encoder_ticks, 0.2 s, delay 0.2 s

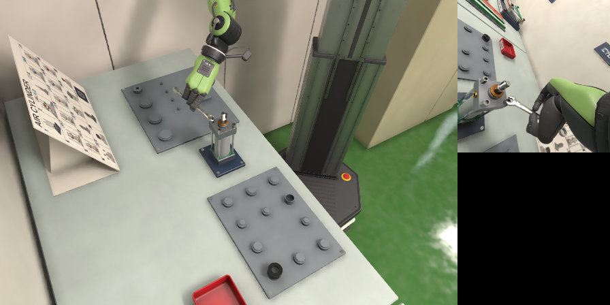R joints -34 64 111 -43 55, 379 -473 184, 10 -34 -94, 98 -12 14, 0, tips 18 35 107, 19 56 108, 7 45 65, -10 42 58. Torso joints 941. Base. Camera 1099 -286 881, -63 -7 -77, -15 99 3
1658,2772,3310,1555,2674,0,18,35,107,19,56,108,7,45,65,-10,42,58,941,0,0,2048

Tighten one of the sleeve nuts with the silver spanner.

1701,2721,3330,1474,2564,0,18,39,105,19,52,106,7,45,65,-10,41,58,941,0,0,2048
